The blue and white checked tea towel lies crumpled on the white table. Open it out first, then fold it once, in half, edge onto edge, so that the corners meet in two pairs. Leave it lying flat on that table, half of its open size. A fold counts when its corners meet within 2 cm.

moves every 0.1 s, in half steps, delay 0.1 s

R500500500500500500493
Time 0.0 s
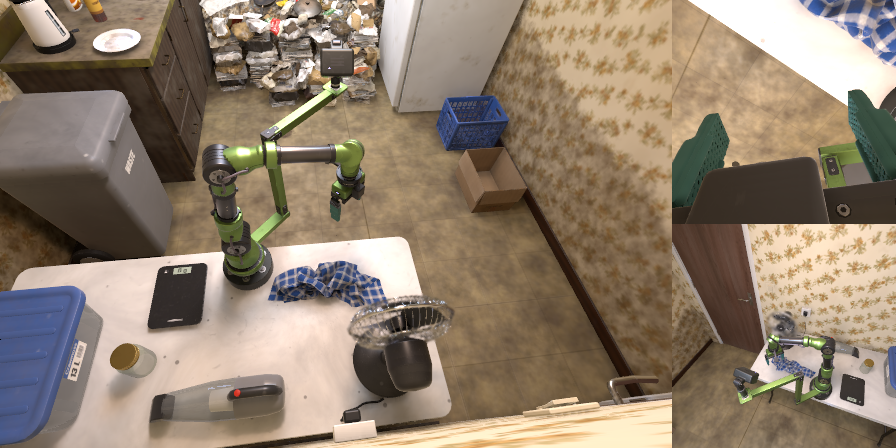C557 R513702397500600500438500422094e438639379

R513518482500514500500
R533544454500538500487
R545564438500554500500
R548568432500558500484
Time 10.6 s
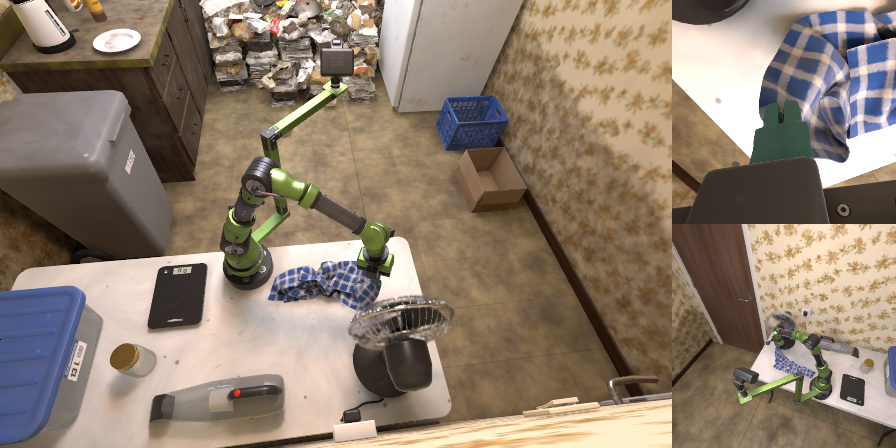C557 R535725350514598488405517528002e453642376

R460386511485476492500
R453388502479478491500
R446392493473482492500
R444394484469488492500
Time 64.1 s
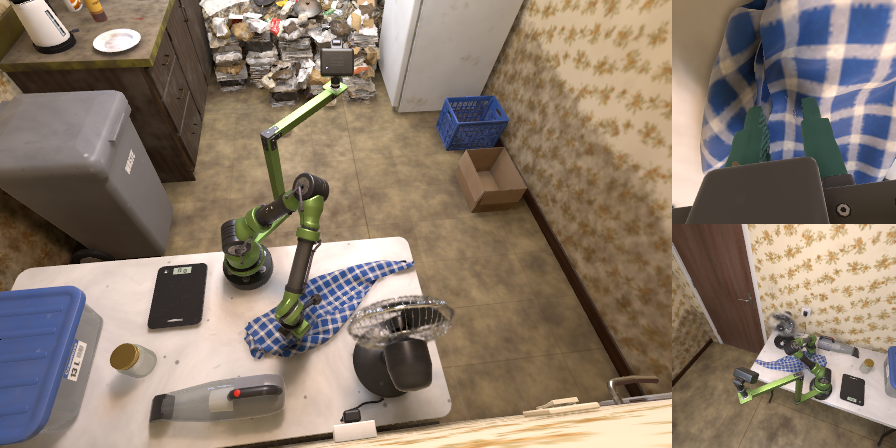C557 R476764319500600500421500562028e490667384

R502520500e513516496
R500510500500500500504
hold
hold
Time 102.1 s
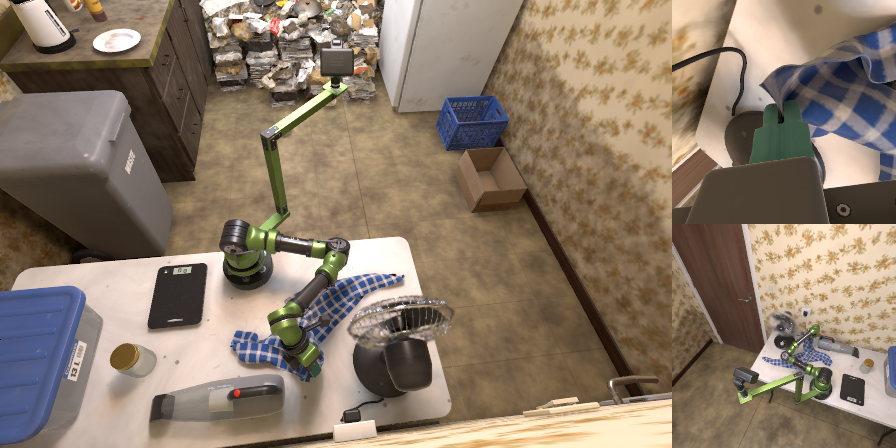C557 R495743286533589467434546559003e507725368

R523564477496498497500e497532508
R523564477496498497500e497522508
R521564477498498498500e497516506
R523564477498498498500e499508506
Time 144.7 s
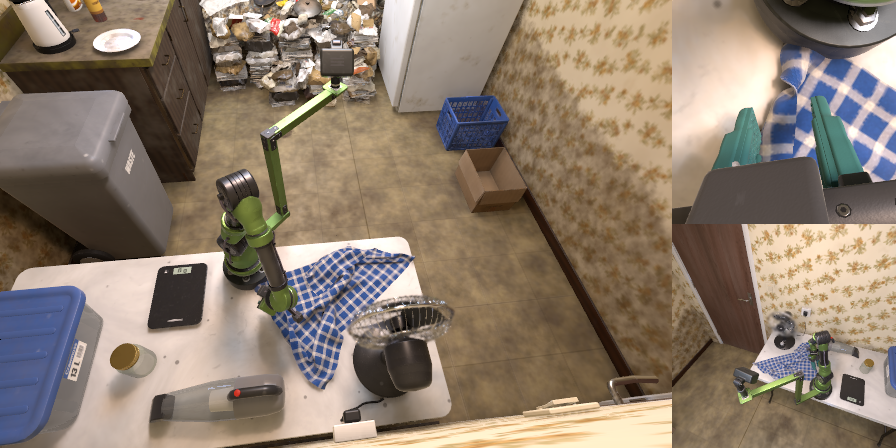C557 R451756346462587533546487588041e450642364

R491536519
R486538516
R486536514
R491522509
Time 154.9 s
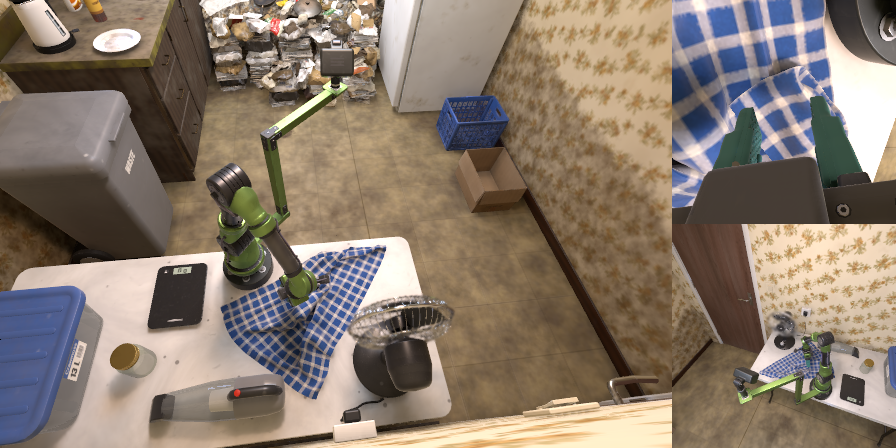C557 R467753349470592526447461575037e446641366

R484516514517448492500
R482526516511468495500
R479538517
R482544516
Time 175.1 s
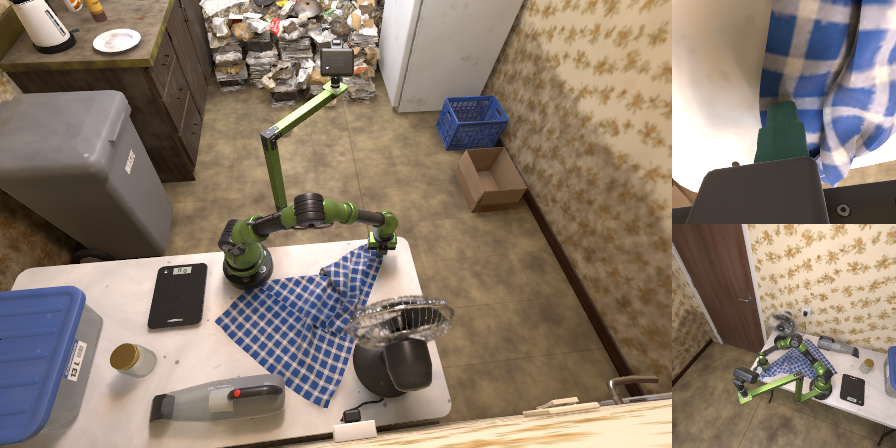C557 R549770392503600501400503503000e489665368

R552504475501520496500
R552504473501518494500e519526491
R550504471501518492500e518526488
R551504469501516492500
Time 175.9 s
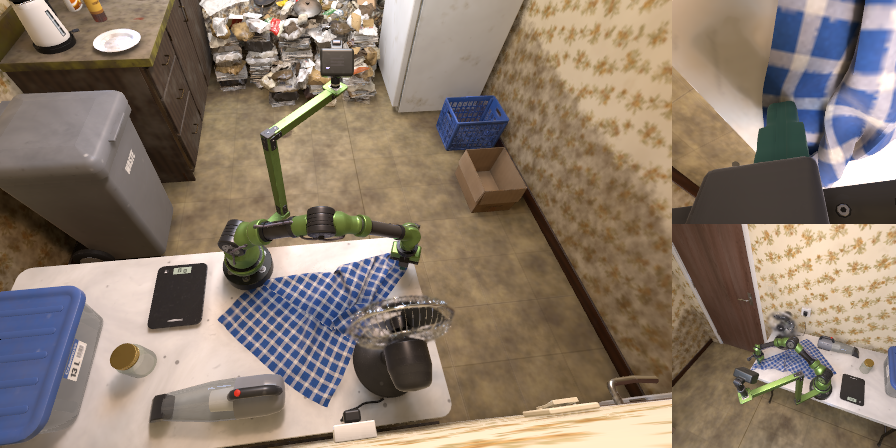C557 R570769380511599500405511529000e496676366

R527506477501510496500
R509506491
hold
R500506498
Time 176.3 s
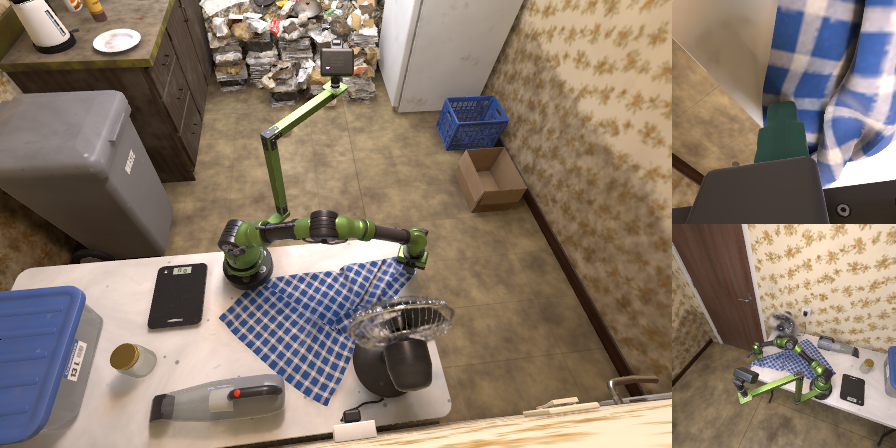C557 R575769376514599500407513534000e498679365

hold
hold
hold
R486462496
R473422494500496500500
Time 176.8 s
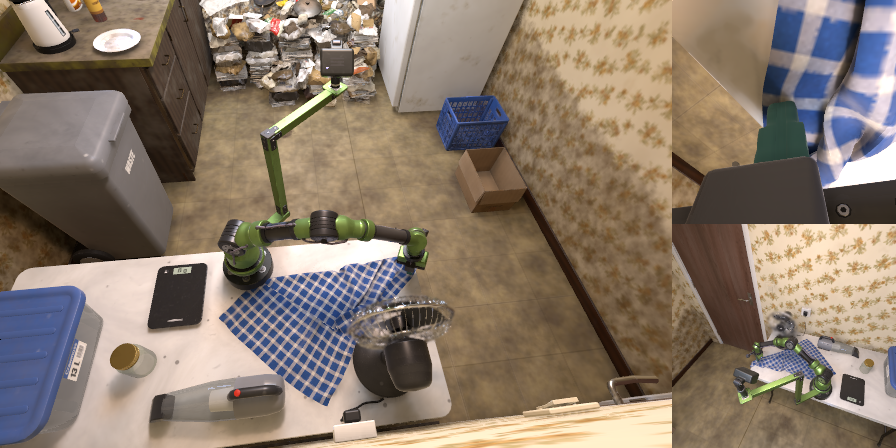C557 R574767376513599500407513534000e496677365

R457416490496476497500
R437438485492454499500
R422450479490442499500e431432470
R414456478488438498500e423436471
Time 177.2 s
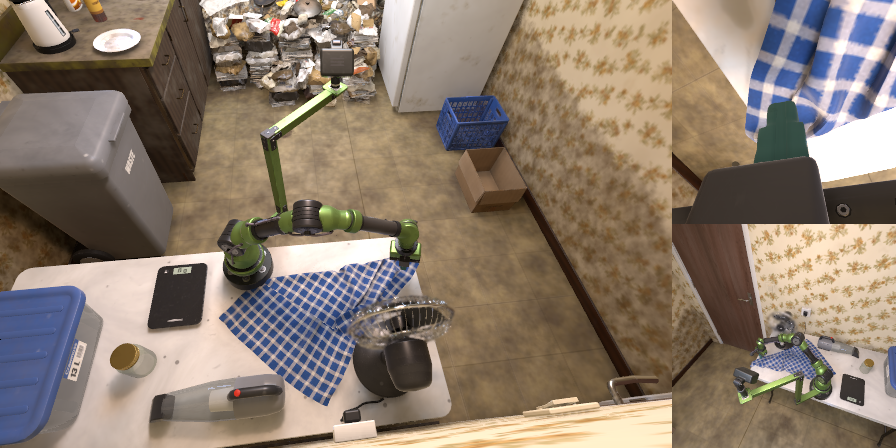C557 R562752373515599499401515507000e484662361

R410460476488436500500
R411462472488436500500
R412468464488438498500
R411476456487442494500
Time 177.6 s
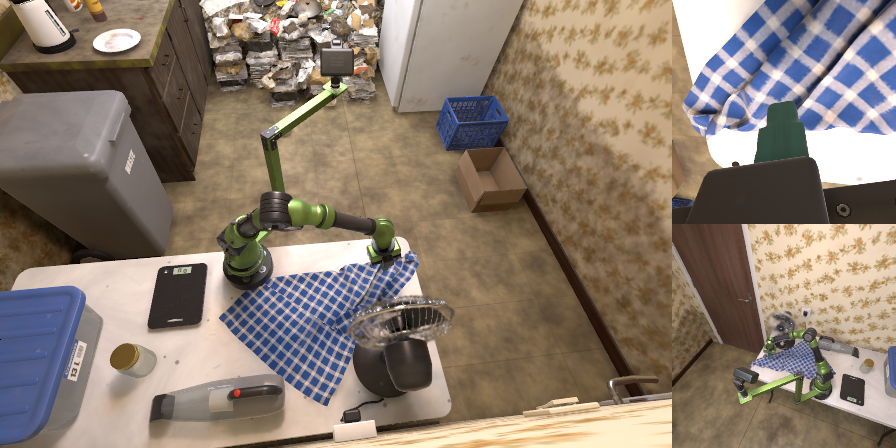C557 R543744366518598498409516461000e466650358

R413484446487444492500
R414490438485446490500
R416494432486448488500
R419500430486448488510
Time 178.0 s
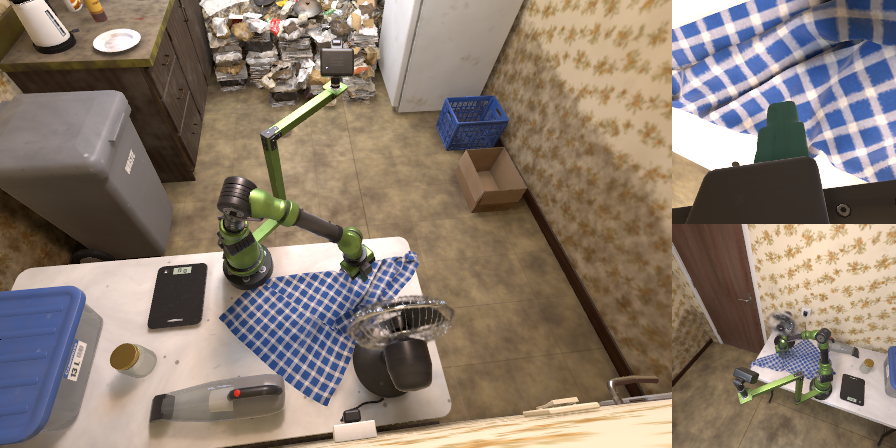C557 R527742355526597496430516431000e450643360

R427506431485450490508
R437508433485454490525
R445514430485456490500
R450522425481456489535
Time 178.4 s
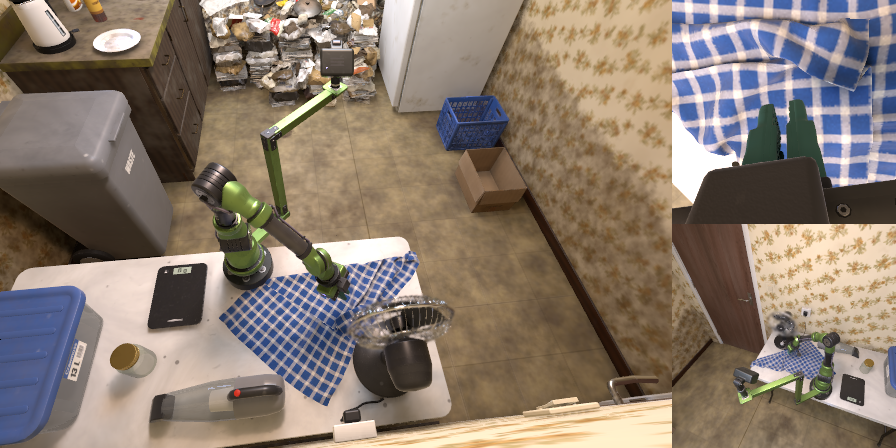C557 R512743341535594497459513409010e438639366

R456528423480454487500e482506457
R460532424480454487500e480512443
R471524444483466492500e483512449
R485512474e489506476
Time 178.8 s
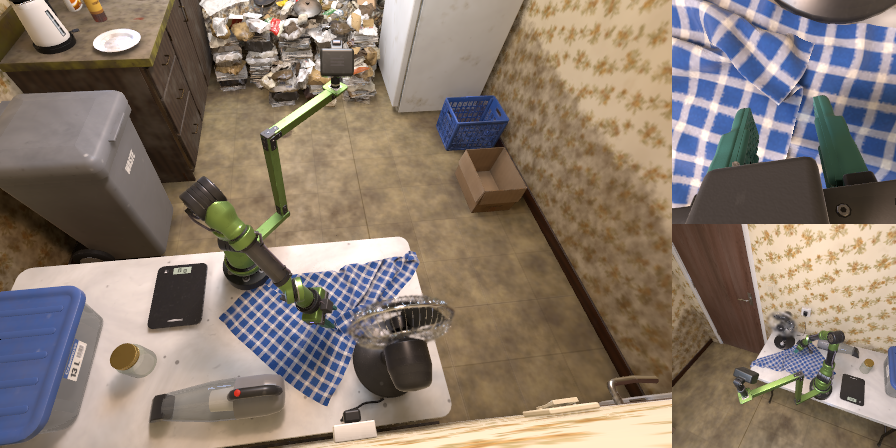C557 R503749325545589498491502400045e433641357

Re498500498
hold
hold
R508504499504508501500
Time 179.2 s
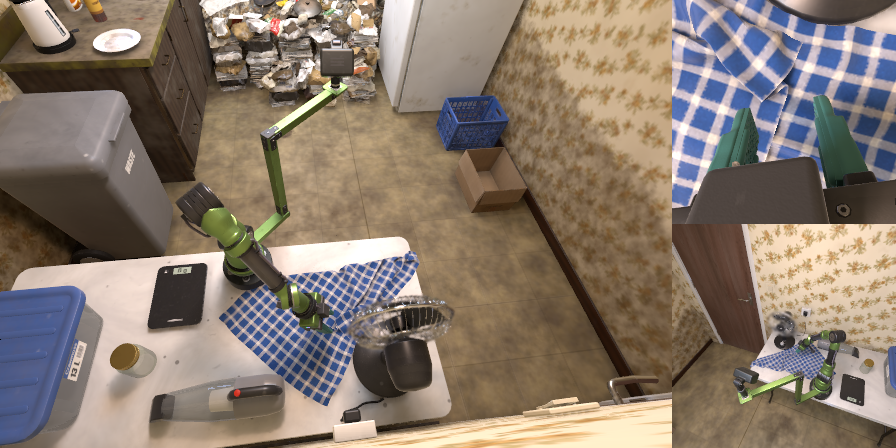C557 R502750323545589497494500400045e432642354

R522512499510522503500
R531518498513530506500
R533518498515532508500
R531518498515534508500
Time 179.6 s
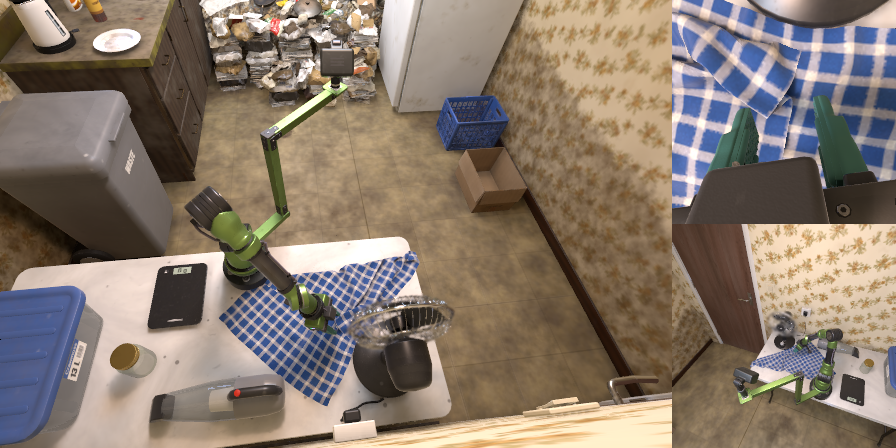C557 R508753323541591497475508403045e439643351

R529518498513534508500
R533526496513530506500
R542536492510522503500
R535542493506514503500
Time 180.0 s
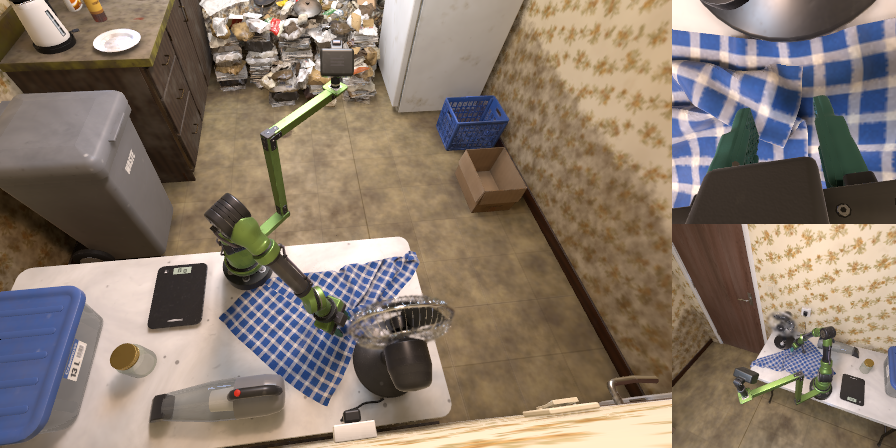C557 R514758322536593497456515411045e447645349

R519544495
R506536497
R502524498
R500510500
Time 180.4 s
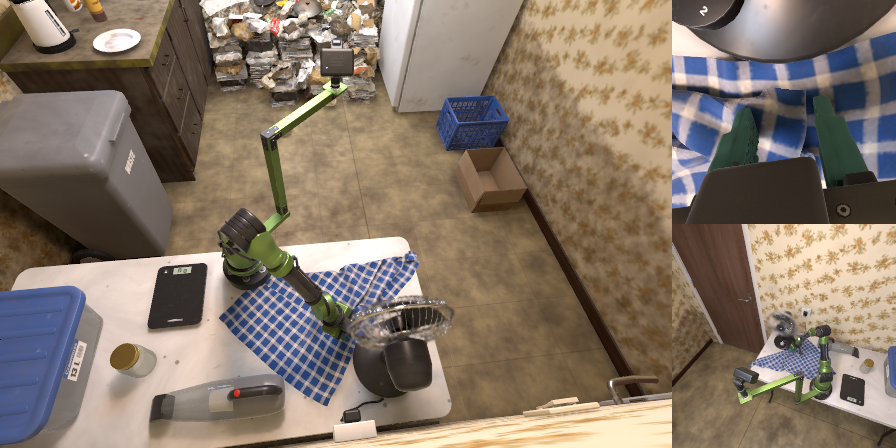C557 R518766321535593497453516413045e455650343

R500504500500500500497
R500500500500500500509
R500500500500500500490
hold
hold
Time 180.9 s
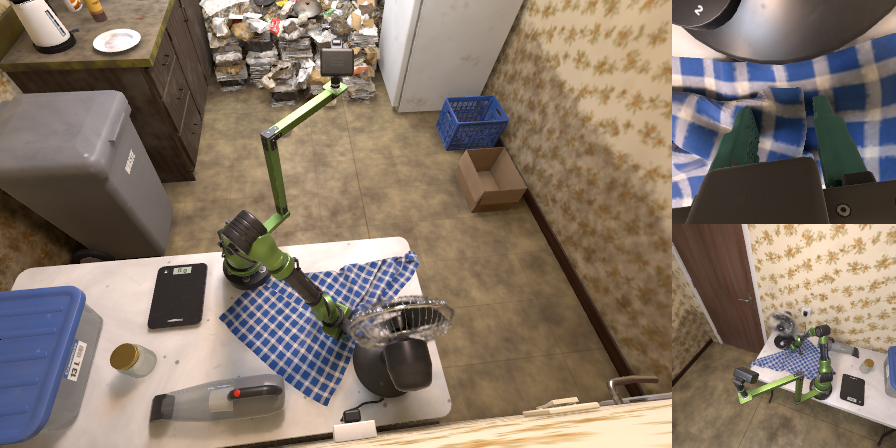C557 R518767321535593497453516413044e455651342

hold
R500500500500500500490
R500500500500500500490
R500500500500500500490
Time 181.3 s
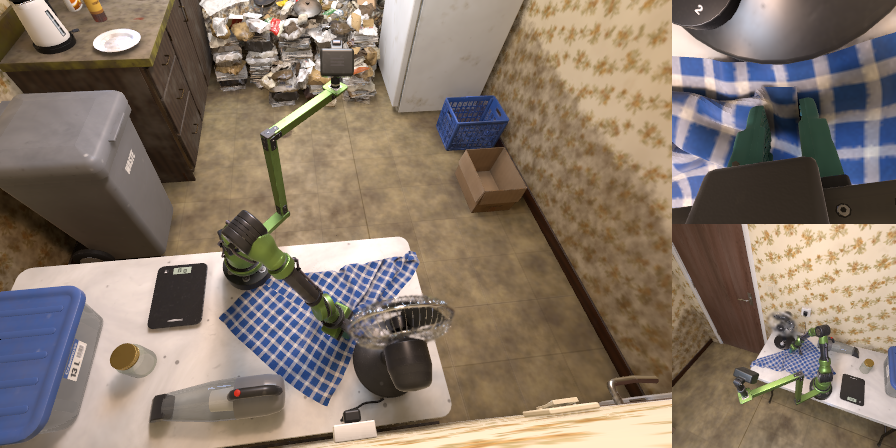C557 R518767321535593497453516413025e455651342

R500500500500500500490
R500500500500500500490
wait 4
R500500500500500500492
R500500500500500500492
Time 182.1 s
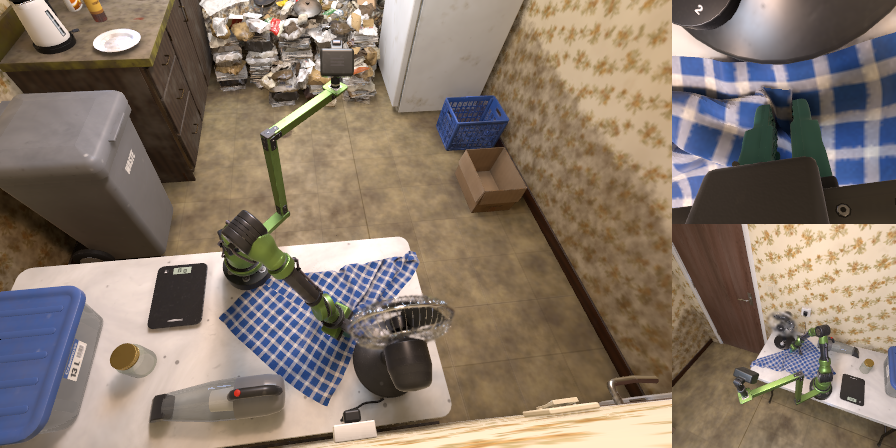C557 R518767321535593497453516413015e455651342

R500500500500500500492
hold
R500500500500500500495
hold
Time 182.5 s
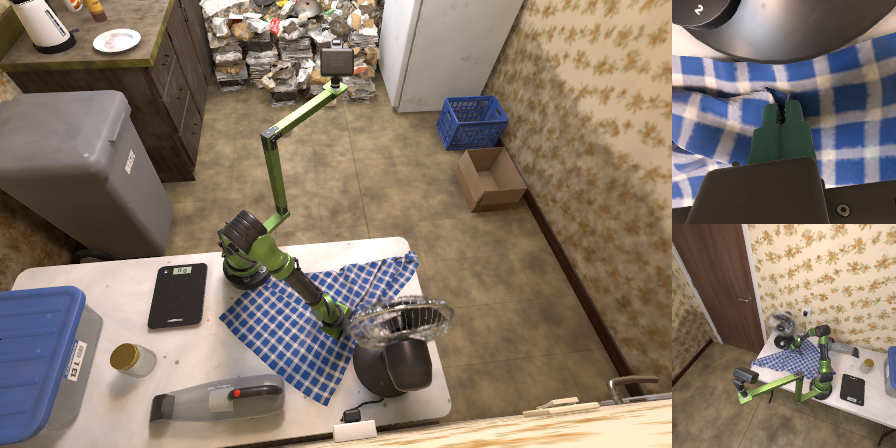C557 R518767321536593497453516413002e455651343

hold
hold
R495494503
R493480507
R491470509
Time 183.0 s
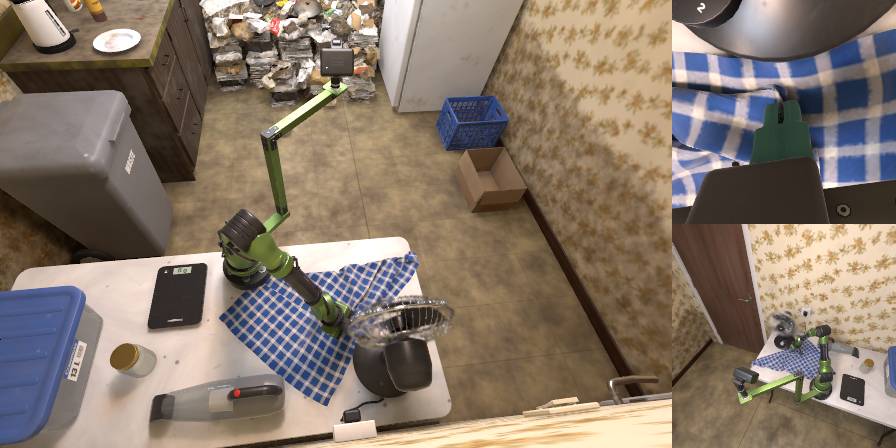C557 R517766322536593497453516413002e455651343

R493466509
R495476509
R497490506
hold
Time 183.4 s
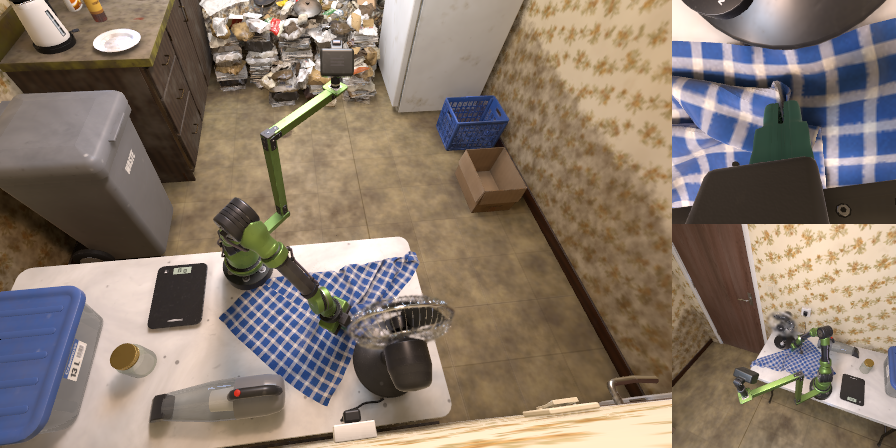C557 R516760324535593497453515413002e451647348

hold
hold
R502476533497498504500
R503452565495494507500
R505442581495494509500
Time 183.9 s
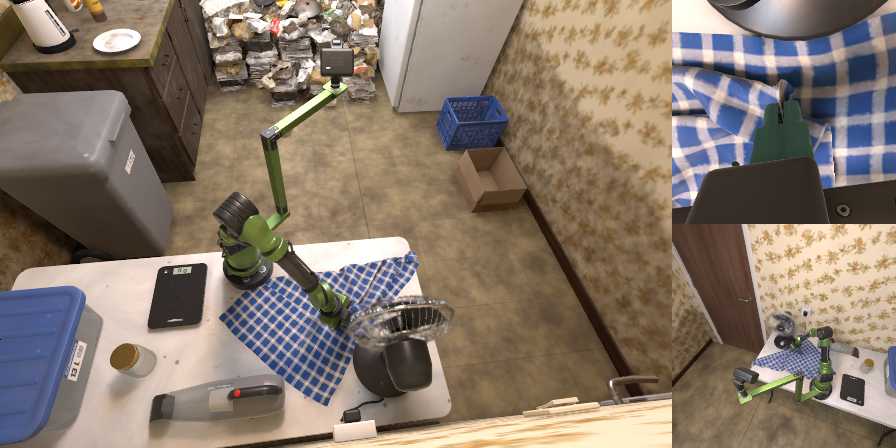C557 R516757328534594497453514413002e451646351

R505446583494494511500
R504452585496492512500
R504458587498492512500
R506464592500490512500
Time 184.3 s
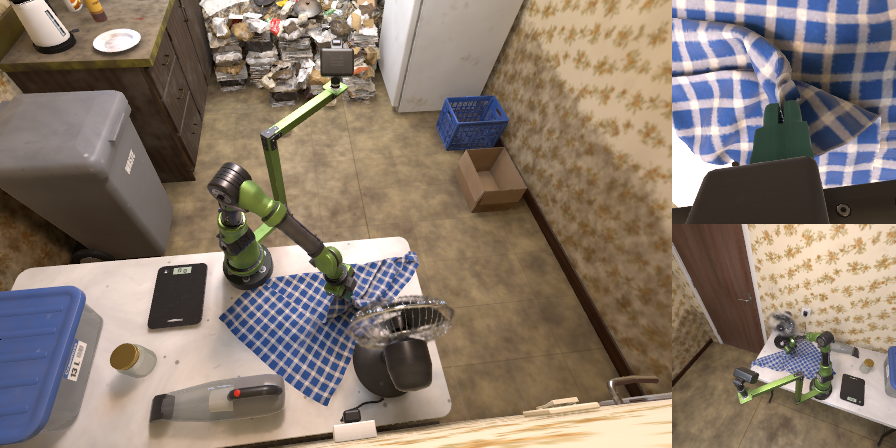C557 R517745348526596494457506410002e444640369

R507468596500490512500
R505472596500490512500
R505474598502490512500
R505476598502490512500
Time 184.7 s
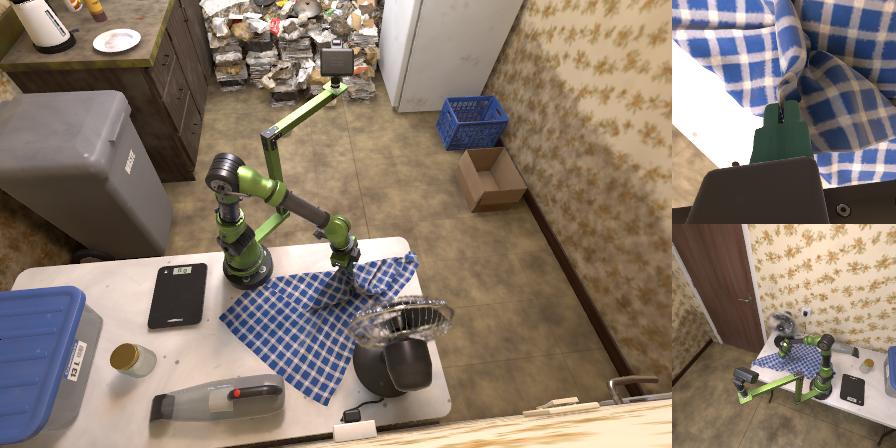C557 R518739366518598496463503407002e443639373

R505480598502488512500
R503486597502488512500
R501490599502490512500
R500494601503490510500
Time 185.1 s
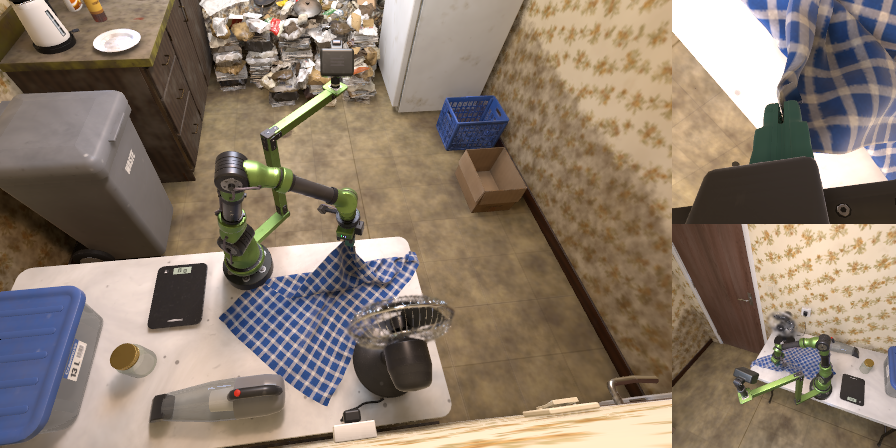C557 R518735390508600498471500404002e447640375

R498500601501490508500
R497508598501490506500
R497512598501488504500
R495518598501488504500
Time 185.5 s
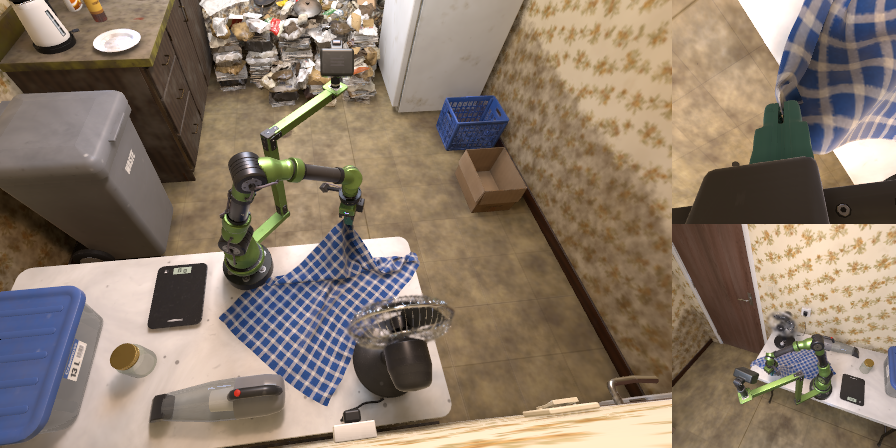C557 R518736408504600499477500403002e453642377

R491522596501490504500
R488528589503490505500
R487534581503490505500
R485538569502494502500
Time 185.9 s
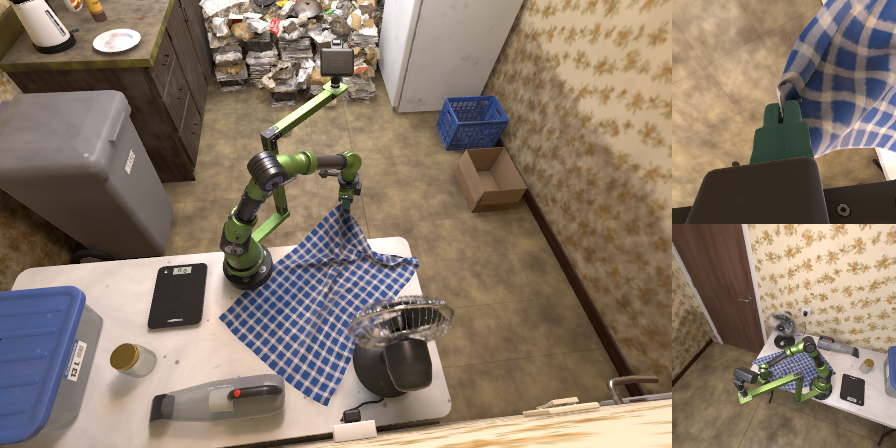C557 R515742430500600500486500401002e466647383

R484540556500496500500
R481544548
R480546544500498500500
R478548541500496500500
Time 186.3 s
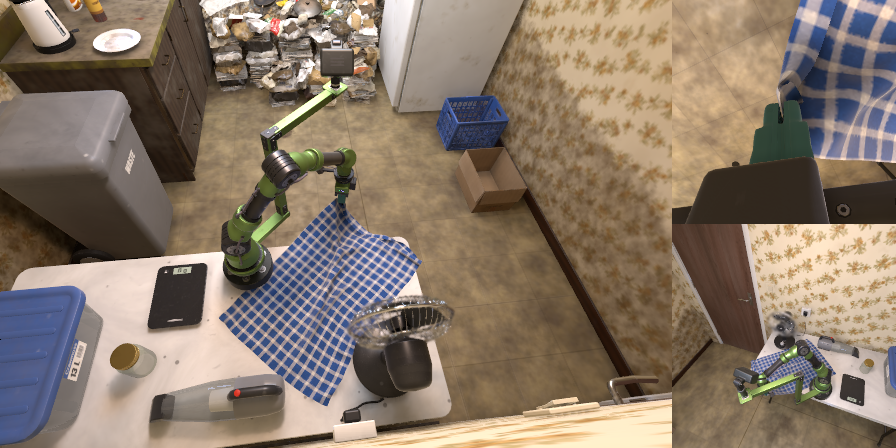C557 R511751441500600500488500401002e472652389

R481544538
R487528522
hold
R500502502
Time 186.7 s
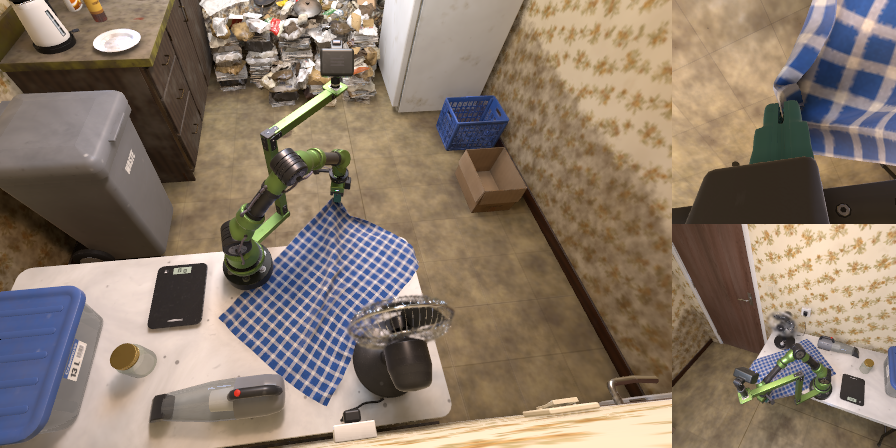C557 R509757446500600500489500401002e475654393

hold
hold
hold
hold
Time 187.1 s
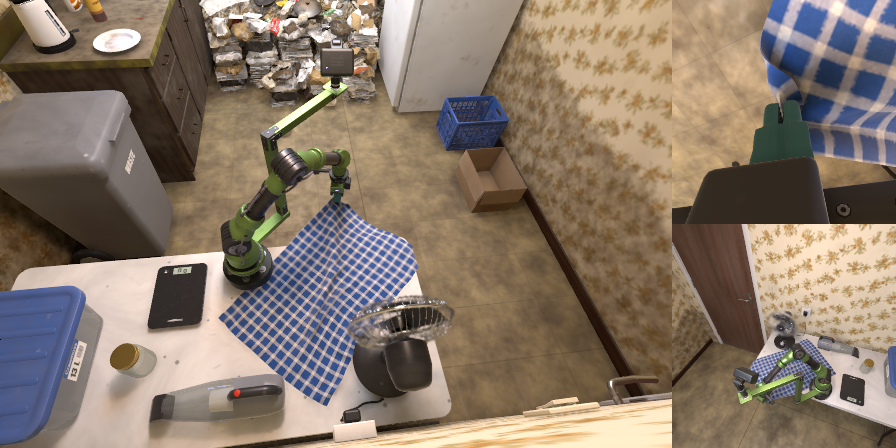C557 R509757446500600500489500401002e475654393

hold
hold
hold
R500500500498498498500e503500496
R497510504490492485500e499502510
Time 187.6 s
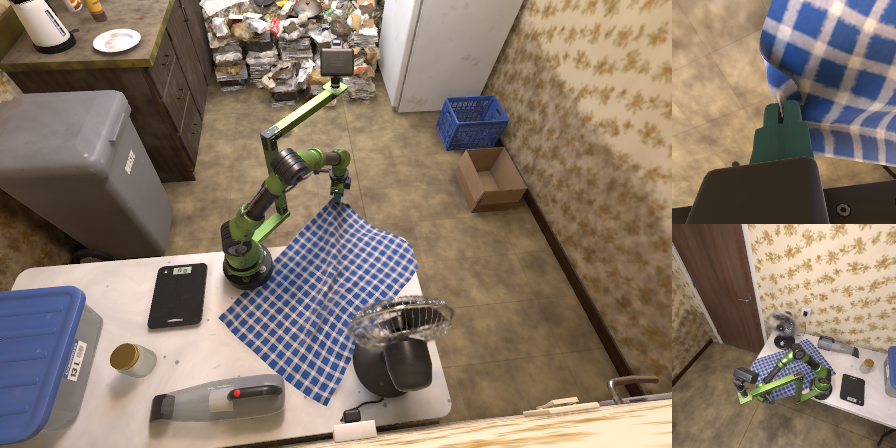C557 R509757446500600500489500401002e475654393

R495520509482488471500e496506530
R492524515477486465500e494510544
R494522515475484462500e498516546
R494522513475484462500e515528540
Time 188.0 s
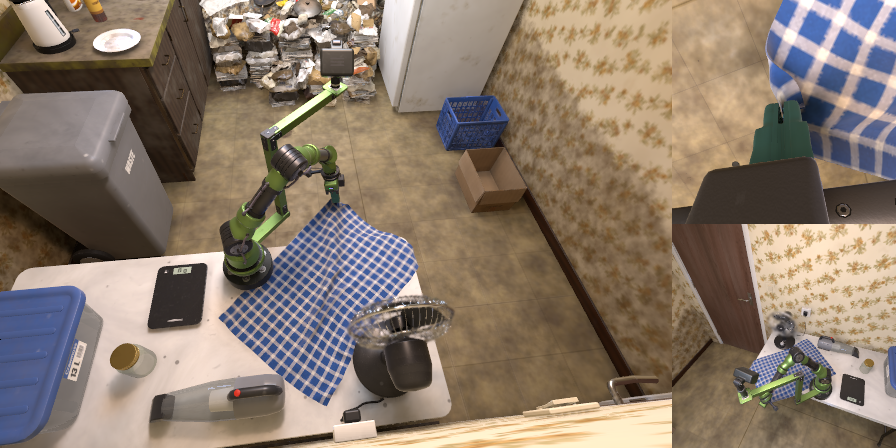C557 R508761449521597487496488401002e474656398

R496518514479486465500e532540531
R499510510487490478500e526530518
Re511512508
hold
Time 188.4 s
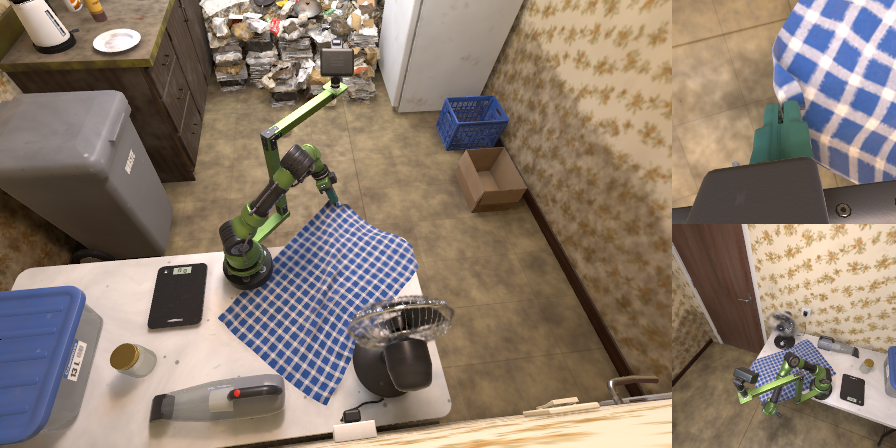C557 R507764451541588478501475403002e479662405

R500500500
hold
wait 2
R506458483501498506500e500480456
R511416465502494512500e487456419
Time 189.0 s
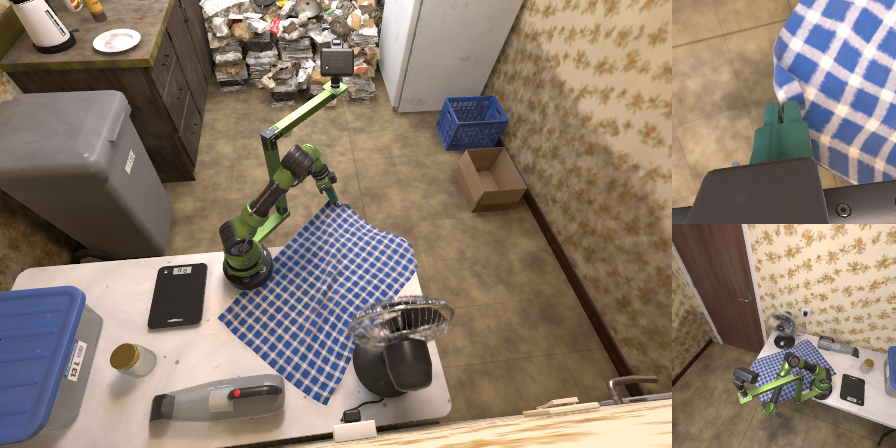C557 R507761450540589479502476403002e479661402

R516396456504492513500e459440414
R516400454507492511500e440440425
R519400450507494509500e433446430
R521402448505494507500
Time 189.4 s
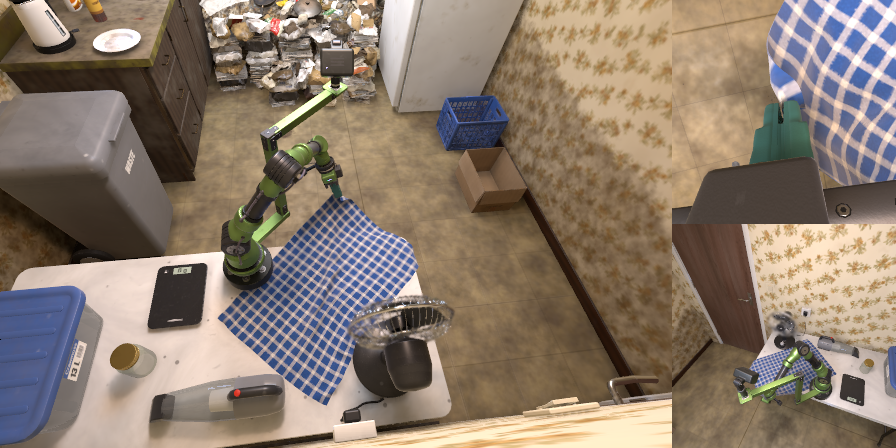C557 R511740440534593485510481402002e468648385

R526408443505494507500
R530412440507492507500
R537420432505492509500
R544426429503490508500
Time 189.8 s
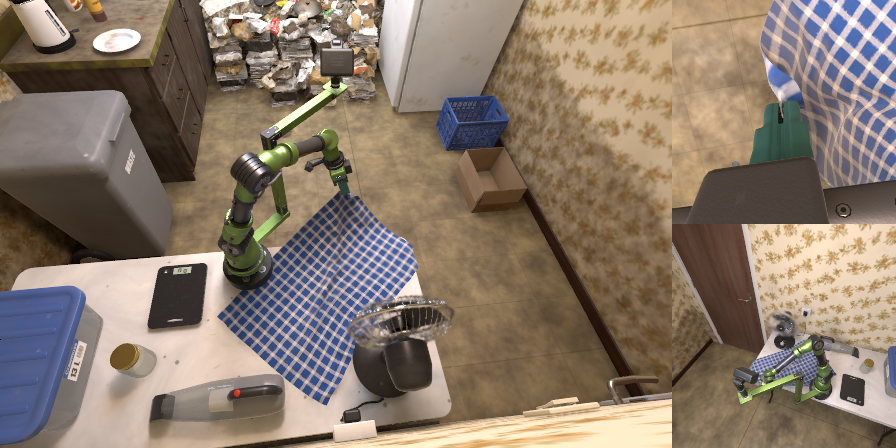C557 R516723429530595491515486402002e456643377

R549434424503490506500
R553440420503490506500
R556446419501490506500
R557452419501490506500e523510465
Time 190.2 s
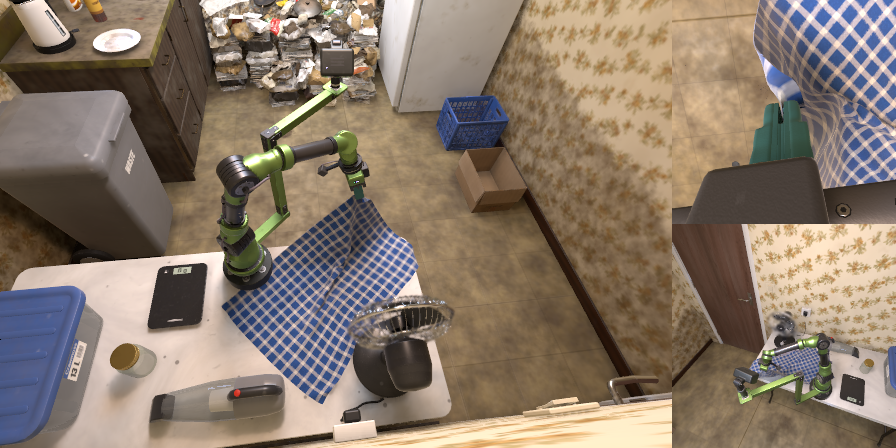C557 R527709413525597495522490403002e449641373

R562468416503488506500e538516455
R566490418503488506500e551524450
R564528428501490506500
R562562442499490504500
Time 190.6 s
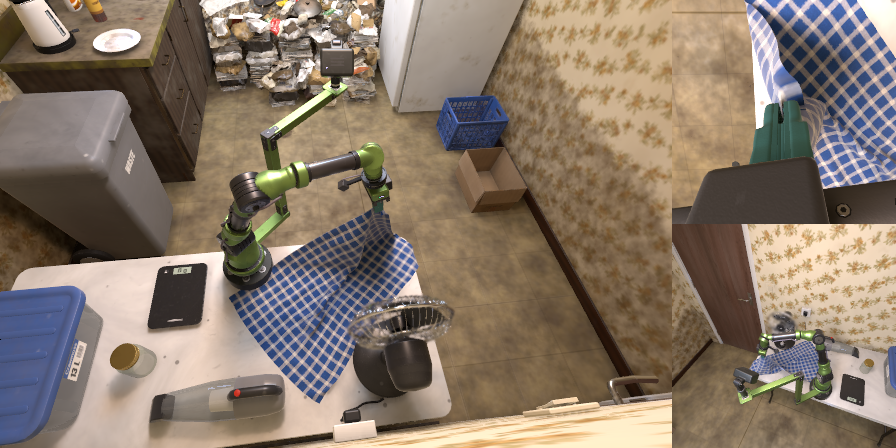C557 R542706394520598499531493405002e460646362

R557584453498492502500
R552594461498492502500
R547598466498492502500
R547598466498492502500
